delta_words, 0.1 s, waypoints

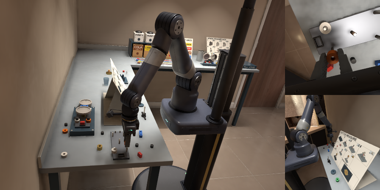R -6 610 775, 0 100 0, -20 0 98, 25. Base. Camera 676, 5 43 90, 99 -11 0

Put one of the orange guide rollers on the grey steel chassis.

R right 1 down 10 tipaway 0 close 10 B501500500
